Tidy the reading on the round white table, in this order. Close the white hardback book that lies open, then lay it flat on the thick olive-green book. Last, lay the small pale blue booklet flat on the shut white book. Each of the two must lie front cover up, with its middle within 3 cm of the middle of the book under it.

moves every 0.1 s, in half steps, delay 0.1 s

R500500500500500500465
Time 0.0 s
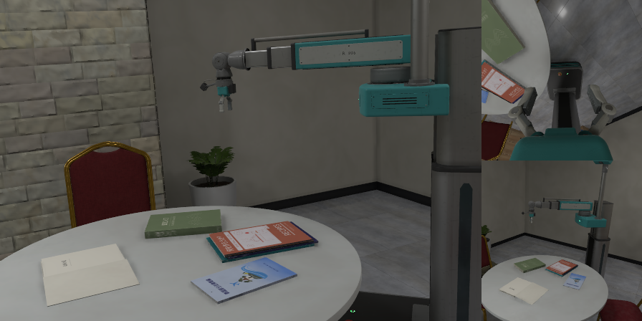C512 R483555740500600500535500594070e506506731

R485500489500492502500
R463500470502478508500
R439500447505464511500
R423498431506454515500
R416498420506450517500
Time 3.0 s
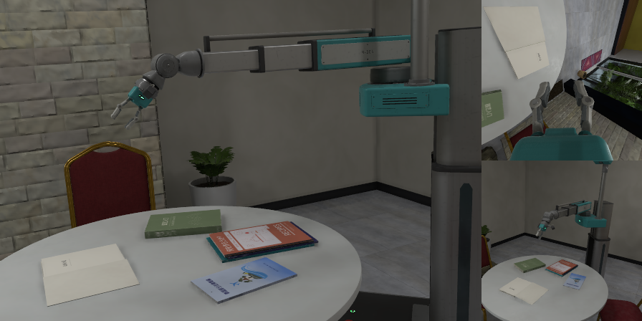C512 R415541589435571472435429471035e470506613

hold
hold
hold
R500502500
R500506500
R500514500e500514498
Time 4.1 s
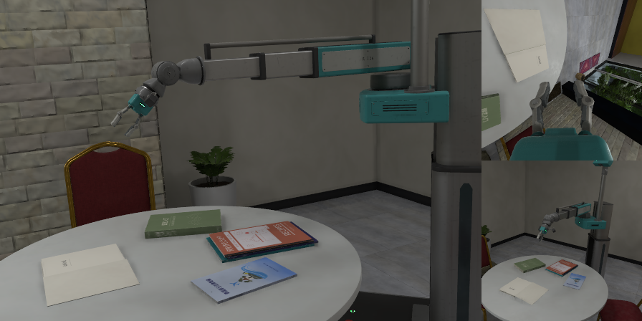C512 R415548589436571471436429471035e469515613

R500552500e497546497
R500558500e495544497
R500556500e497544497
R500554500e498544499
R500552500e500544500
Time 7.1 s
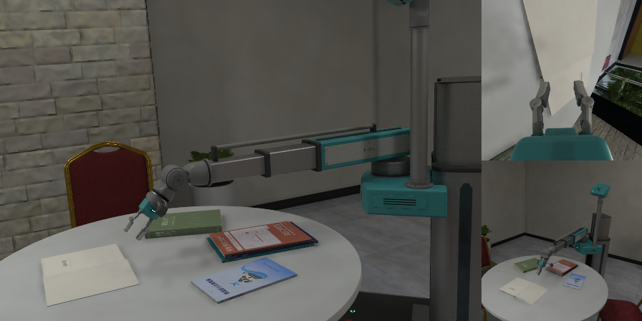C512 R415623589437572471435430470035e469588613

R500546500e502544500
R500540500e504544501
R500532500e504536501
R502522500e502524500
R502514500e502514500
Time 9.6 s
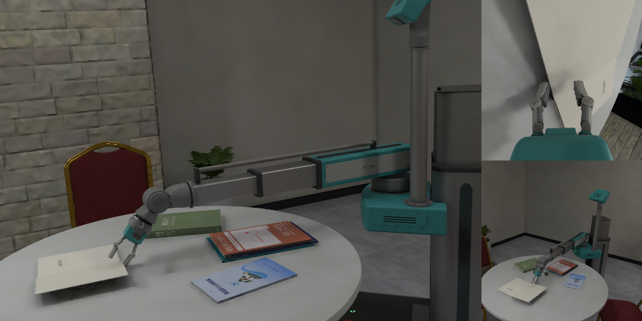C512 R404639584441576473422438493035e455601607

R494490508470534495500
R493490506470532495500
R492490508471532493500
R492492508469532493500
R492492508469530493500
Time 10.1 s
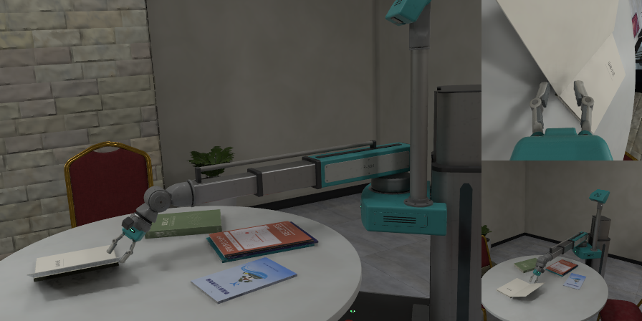C512 R402636586436572471423446534035e456601610

R492492510471530493500
R490490511471530493500
R490490511469530493500
R491486506466532496500
R493480504465534501500
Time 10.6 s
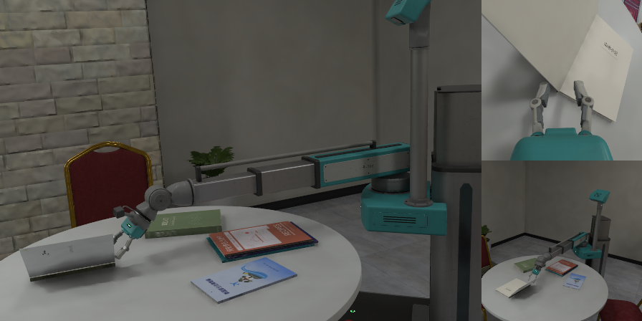C512 R400634589432567470433462564035e456601612

R491476506461534502500
R488474511459534502500
R488472511455536503500
R492472508453536502500
R493470512447534501500
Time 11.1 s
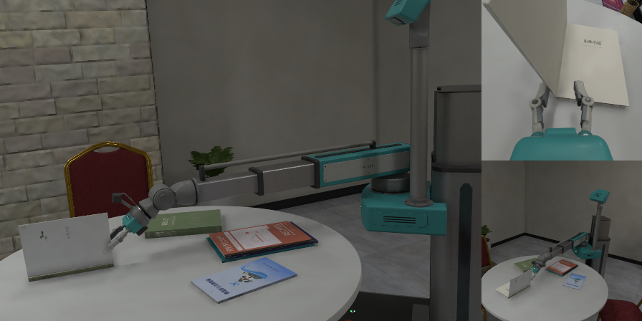C512 R397627591420553471463495593035e459601615

R489468521442532500500
R485472529439532495500
R480482536437530489500
R475496548441530480500
R474510558446530473500
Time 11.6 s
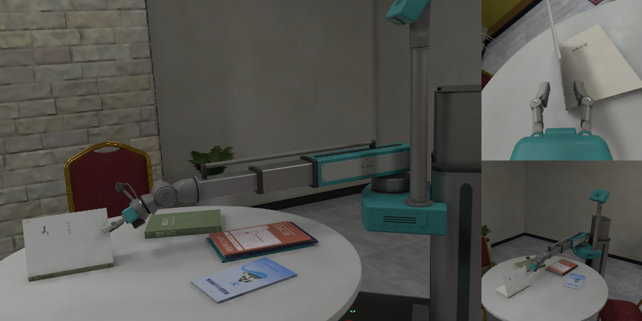C512 R393622600414542470493548587035e458601623

R476526553454530464500
R481540546462530456500
R484548533467530453500
R485548529472530454500
R489544521476530455500
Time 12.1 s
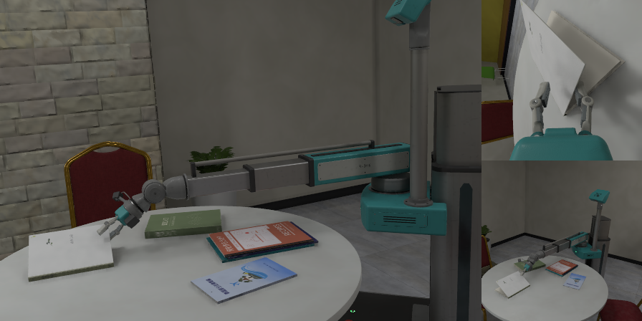C512 R388630611424560473533570564035e450601630

R494540516481530457500
R510524514489520474500
R529508515
R546500517
R548500519
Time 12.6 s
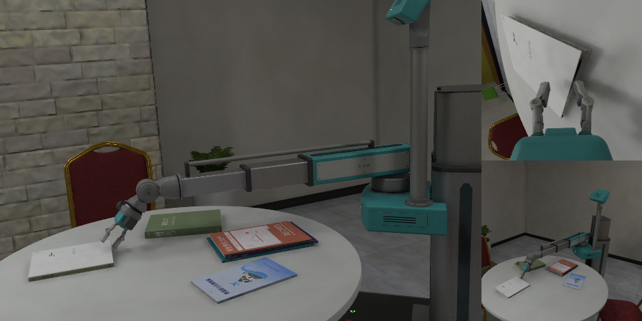C512 R392637616436573477559566547035e447601633

R532500512
hold
hold
hold
hold
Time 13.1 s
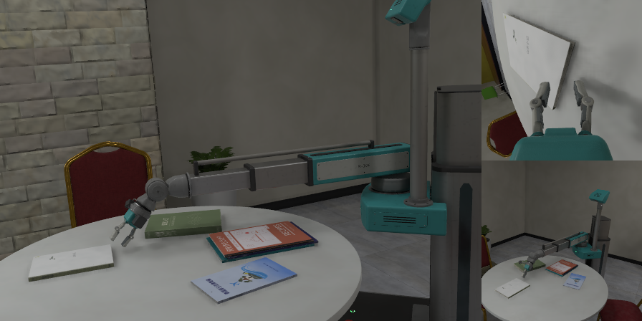C512 R396637617436573477559566547035e452601634

R500492500e500492500
R500482500e500482500
R500476500e500476500
R500484500e500484500
hold
hold
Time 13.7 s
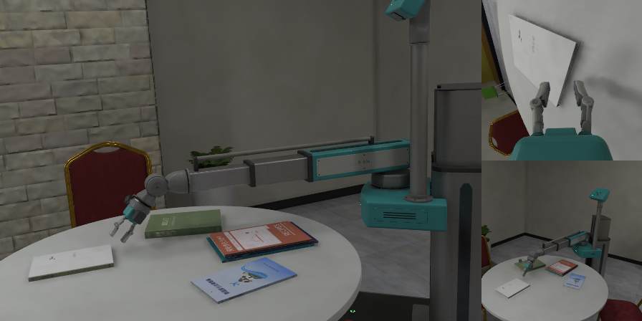C512 R396633617436573477559566547035e451597634

R490500492505486503535
R477498481512472507500
R466496472517458510500
R461496467518450512500
R461496467520446513500
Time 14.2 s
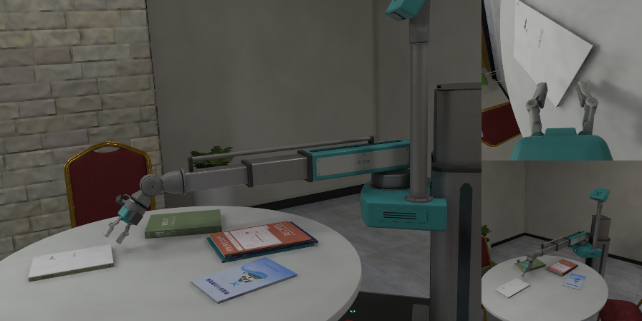C512 R392633613438573471546564562046e446598634

R463496466520446515500
R465498468520446515500
R465498470519446516500
R468498471519444516500
R470498472517446518500
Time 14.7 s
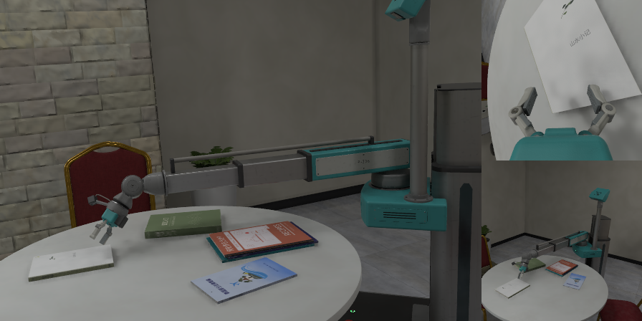C512 R381633604448572454495551586070e429597632

R471500474517446518500
R471500476515446519500
R472498478514446521500
R473498482514446521500
R475500484514446521500
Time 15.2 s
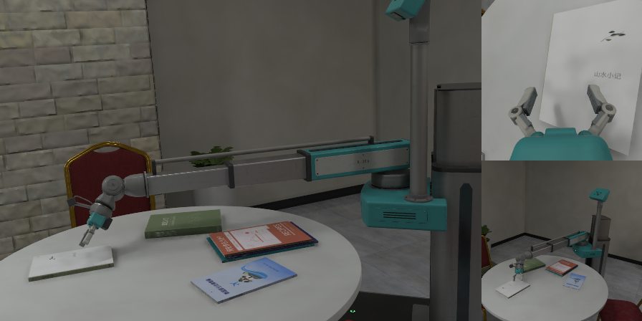C512 R373633598461572442446533577070e414598632

R476502487514446521500
R480508495517446518500
R482514503520446515500
R482518509522446515500
R482516511522450515500
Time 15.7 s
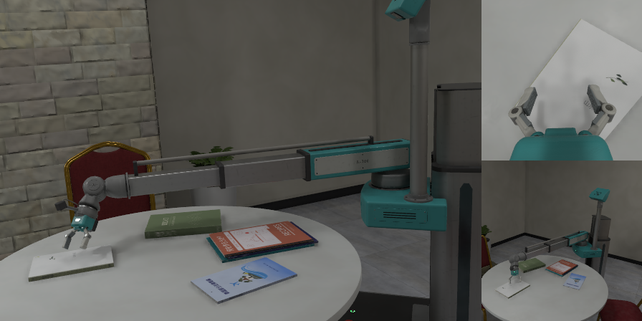C512 R368634596478576438413513548070e403598632

R484520510523460511500
R489522507526472506500
R495526503531484500500
R500526500534494495500
R500524500533500494500
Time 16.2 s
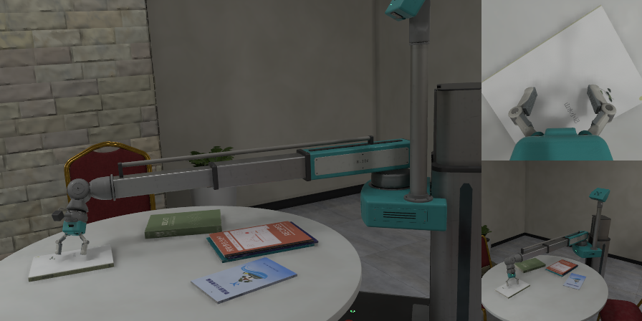C512 R364641599492589455402500518070e392597624

R498520500530502495500
R500510500518502497500
hold
hold
R495504522502500500500
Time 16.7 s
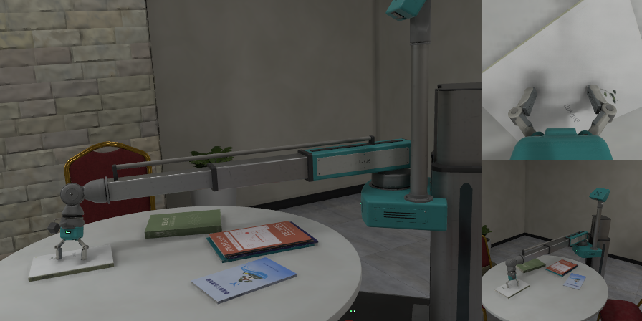C512 R364644599494596471402499518070e391597619

R489504546502502500500
R482504577501504498500
R481504589500506500500
R482504598500506500500
R482504598500506500500
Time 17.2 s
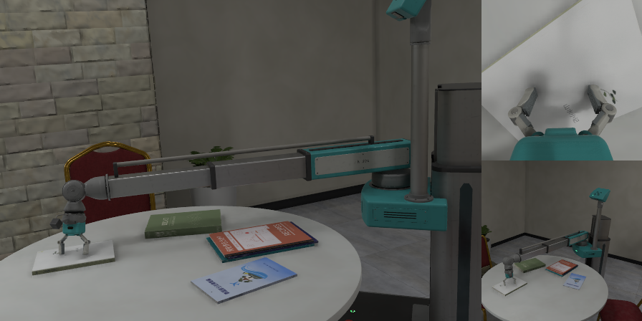C512 R362644612494596472402500521070e389597630

R484504599
R488504600500506502500
R492504599
R494504598500506500500
R497504600500506500500
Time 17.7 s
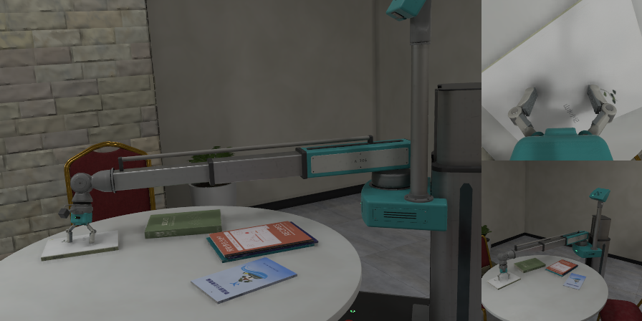C512 R360644636493596472403500525070e388597653

R499504601
R502504598500504502500
R505504600500506502500
R507504599502506500500
R509504599500506500500
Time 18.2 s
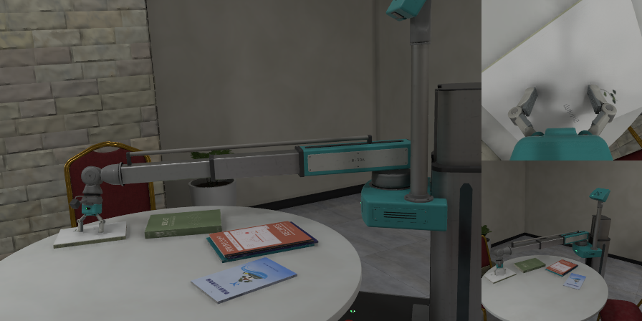C512 R361644661492596473404500529070e390597675

R513504598500506500500
R517504599500506502500
R518504596500506502500
R520504596500504500500
R518504588500504500500
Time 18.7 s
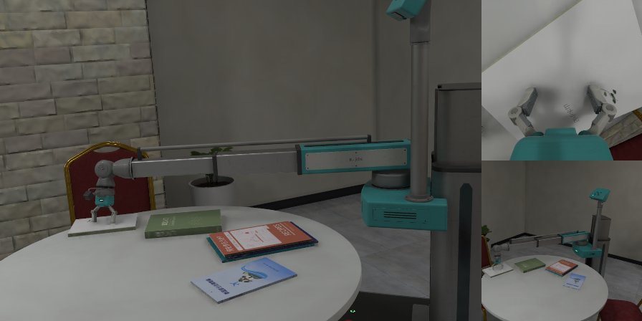C512 R367644688490596473406500534070e396597701

R517504576500504500500
R514504554500504500500
R510504539
R505504521
hold
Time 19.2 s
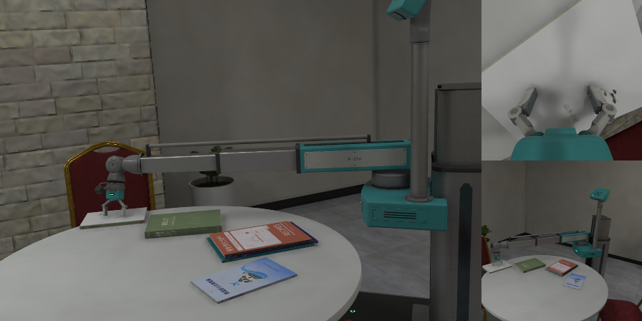C512 R371644702490596473407500536070e400597712

hold
R500496506487500505500
R500488506473502509500
R500476506464504511500
R499466504459508510500
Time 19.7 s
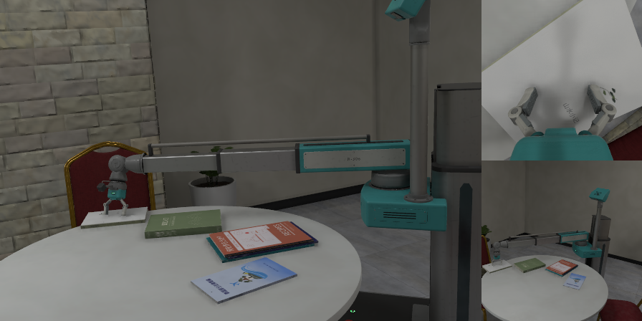C512 R371643704487593465407500537070e402597716

R493466512458520498500
R488468519461530483500
R487470524464534472500
R491470529467534467500
R494472534468532463500
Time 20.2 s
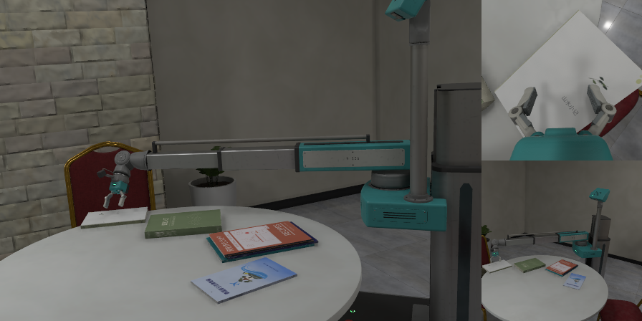C512 R369634708481575437420525554070e402597735

R497476538469530460500
R501476543471530458500
R502474541473528457500
R505474544474526455500
R507474546476524453500
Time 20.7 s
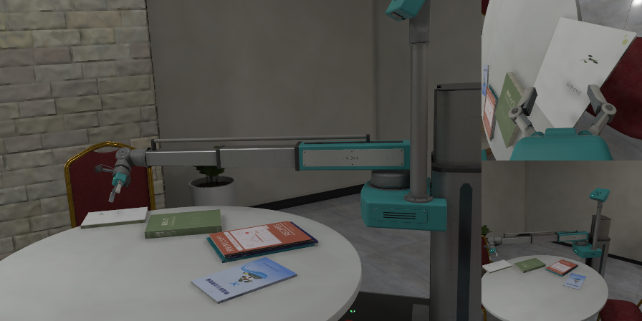C512 R369628719487561422454566560070e399598751

R509472545477520450500
R510472547479518452500
R508476539483516457500
R508482531487512466500
R506490517493506481500
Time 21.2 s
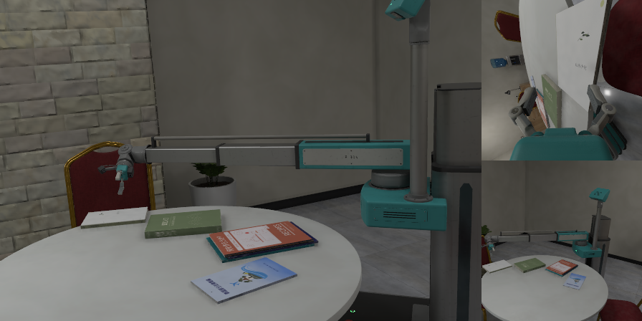C512 R371621730495549413497587549070e397597765

hold
hold
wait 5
R500498500498500500500
hold
R500500500
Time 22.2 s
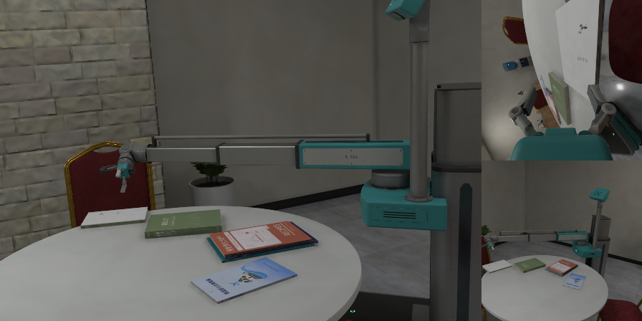C512 R372620732496547412502588547070e397597766

hold
R500504500
R500514500e500514500
R500530500e500530500
R500546500e500540498
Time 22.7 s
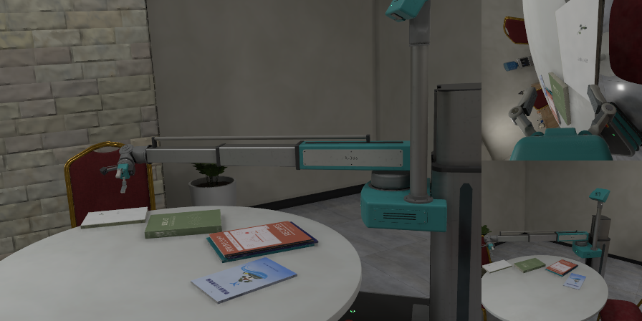C512 R372622732496547412502589546070e397599766

R500556500e499546496
R500556500e499546496
R500554500e500544498
R500552500e500544498
R500552500e500544498
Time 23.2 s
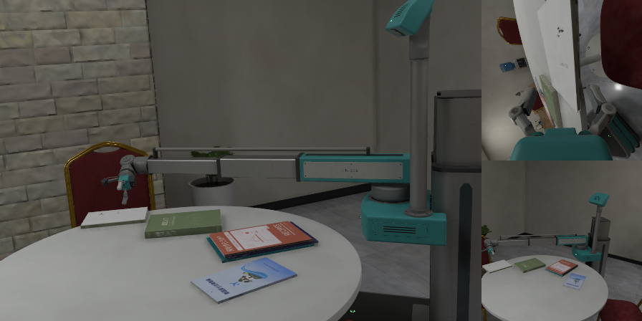C512 R372634732497548412502588548070e397611766

R502550500e500544498
R502542500e500544502
R500528500e499534502
hold
hold
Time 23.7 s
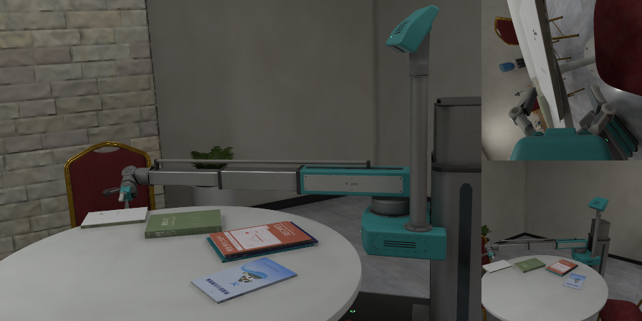C512 R372646732496547412502588547070e397623766

hold
hold
R500500477500500500485
R501500454
R501500446
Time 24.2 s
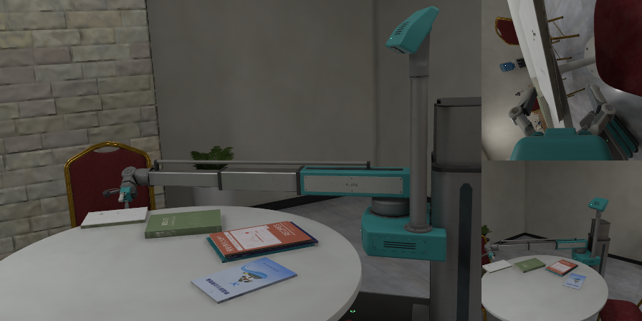C512 R372646730496547412502589547070e397623765

R501500456
R499498473
R499498490
hold
hold
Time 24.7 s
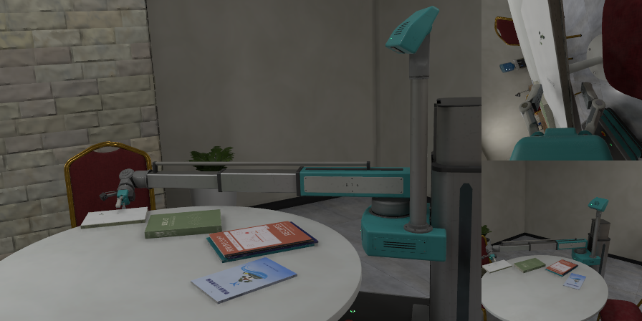C512 R372646721497546412502589546055e397623756

R500500500500500500460
R500500500500500500460
R500500500500500500460
R500500500500500500460
R500500500500500500460
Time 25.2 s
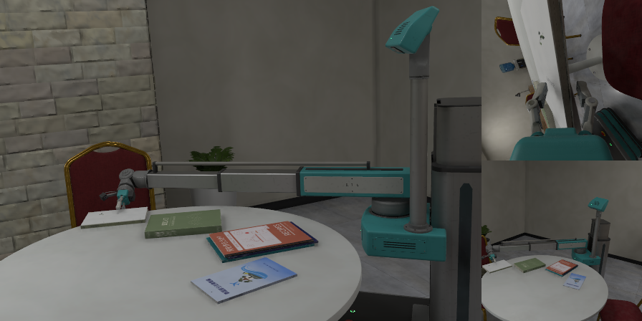C512 R372646721497547412502588547034e397623756

R500498500500500500466
hold
hold
R501494498498500500500
R501482496487500499500
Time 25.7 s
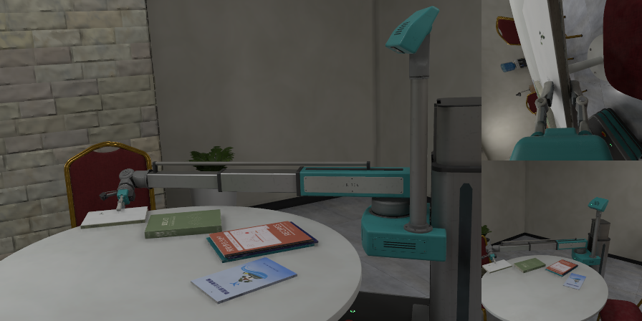C512 R372645721496545411501589545022e397623756

R500466494477500500500
R499454494471500499500
R500444494467500498500
R500440494467502498500
R501444496469502500500
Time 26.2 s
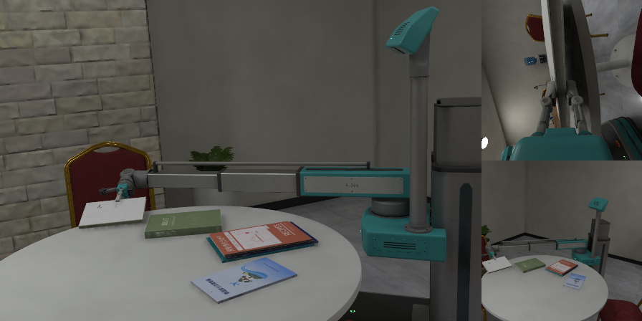C512 R371632719496519402501598519013e397623759

R501450498473500501500
R500466498481500499500
R500482498490500501500
R502492500
hold
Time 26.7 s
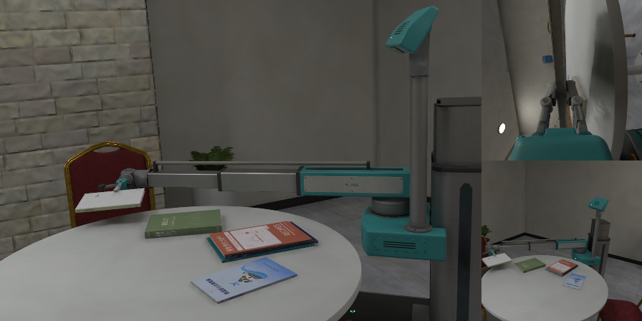C512 R371626718496506400500600506013e397623759

hold
R500496500496500499500
R506496499
R529496493
R560492485
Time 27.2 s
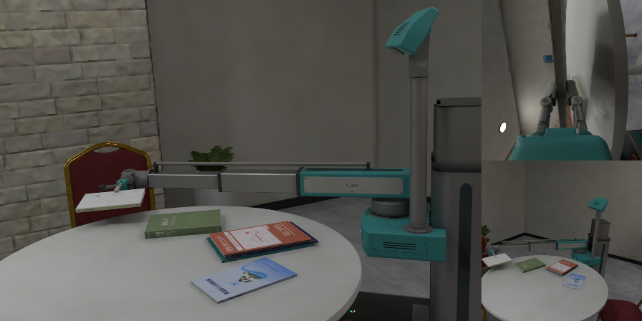C512 R374626718496505400501600505013e399623758

R591492477
R610494470
R618492468498498500500
R616494468
R616494470
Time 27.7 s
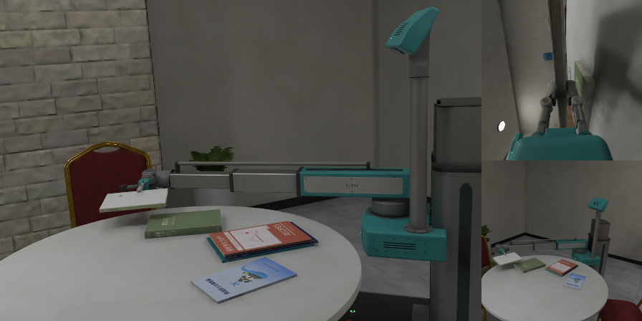C512 R398625710496504400500600504013e421623752

R618494470498500500500
R618492468
R618492468
R616494468
R610498470
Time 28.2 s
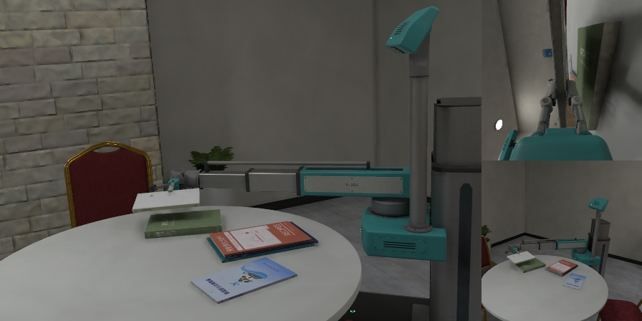C512 R433625700496504400500600504013e458623741

R573506479502498500500
R533516492508498500500
R506524500515498500500
R502522501515500500500
R500520500513500501500
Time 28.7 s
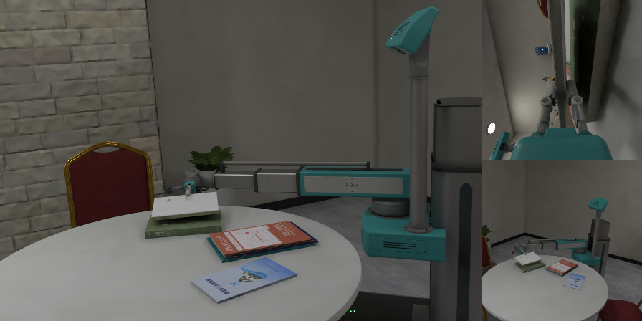C512 R443630697497514401500599514013e468623738

R500516500510500499500
R500508500
hold
hold
R500506498504500499525
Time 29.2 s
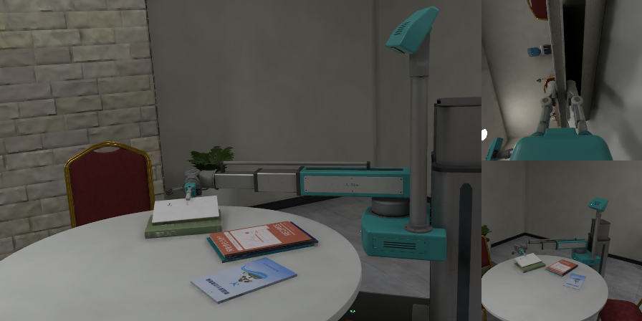C512 R443632697497518402500598518013e468623737

R500512498508500498500
R500516498510500498500
R501516498512500499500
R501518498513500501500
R501518498510500499500
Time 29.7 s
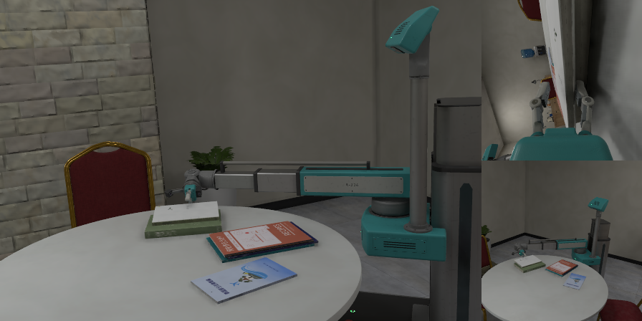C512 R443635697497526404501597526037e468623736

R500518500510500499500
R500514500508500500500
hold
R500502500
R499500513
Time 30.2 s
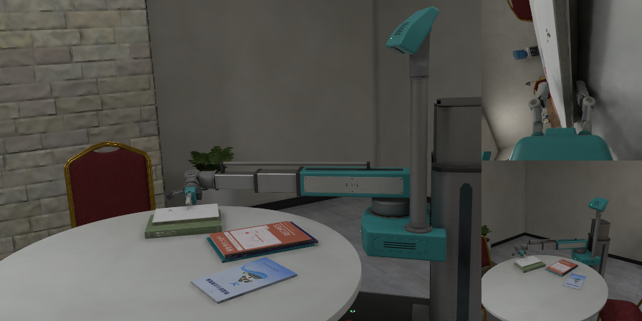C512 R443639697497532405501595532038e468623735

R501500527
R500500533
R500500533
R500500533
R502498531
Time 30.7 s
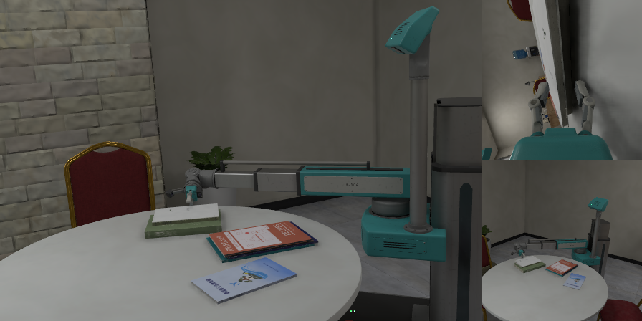C512 R443639705497532405501595532038e468623742

R501498520
hold
R500500500
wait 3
R501496498498500500462
R500492494496500499500
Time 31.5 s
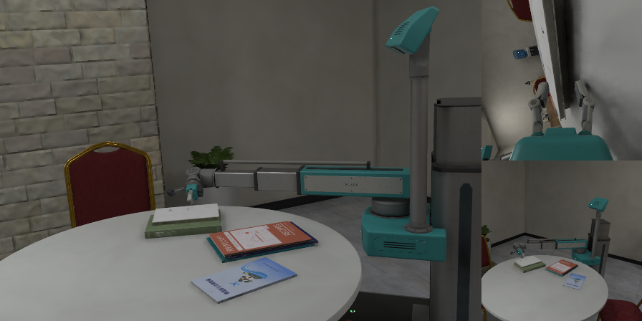C512 R443639707497532405501595532038e468623744

R501490489494500500500
R500490484
R500492477496500501500
R501496471
R500500467
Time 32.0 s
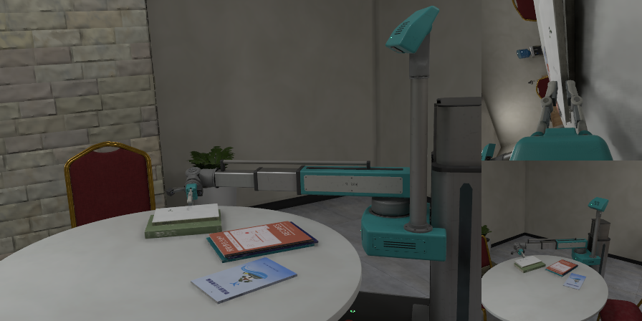C512 R443637704497529404501596529007e468622742

R498500468
R498500468
R500500467
R499500471
R499500480
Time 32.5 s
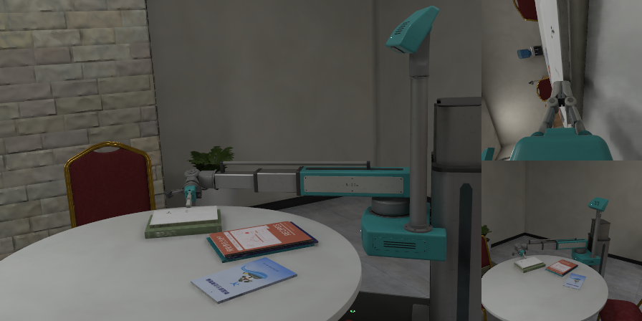C512 R443636694497528404501596528000e468623733

R499500490
hold
R500494515496500499500
R502484532490500501500
R502468547482500501500
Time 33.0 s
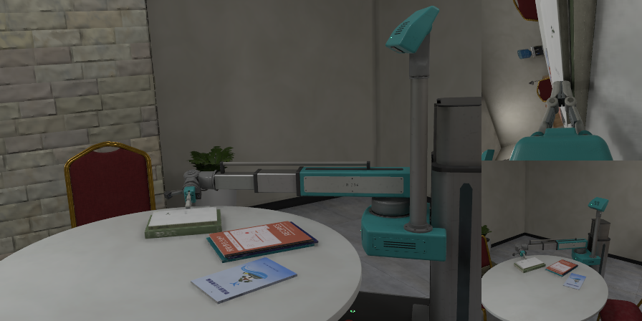C512 R443635695497526404501596526000e468623735

R502460547475500500500
R500472533484500500500
R501488512
R502496500498500500500
hold
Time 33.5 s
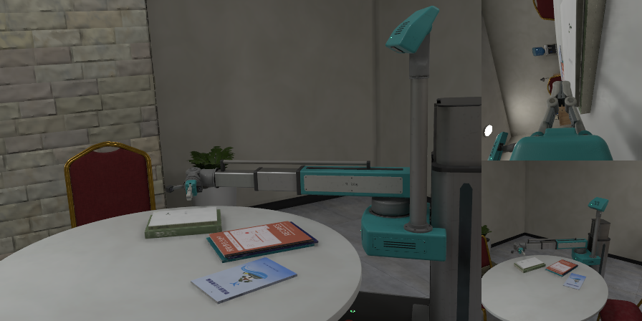C512 R443629703497514401500599514000e468623742

hold
R500492500e498492500
R500476500e498478500
R500460500e498462500
R500448500e498456500
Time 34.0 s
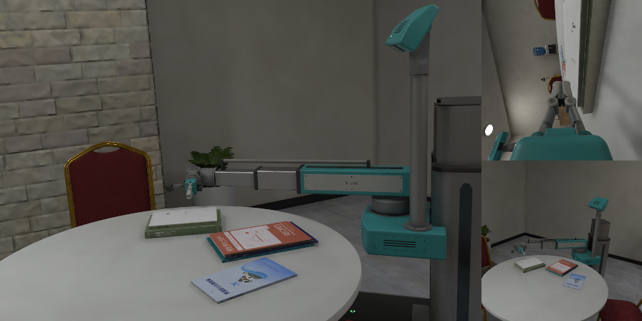C512 R443626702497514401500599514000e468618742

R500440500e498454500
R500444500e498456500
R500446500e498456500
R500448500e500456500
R500450500e500456500
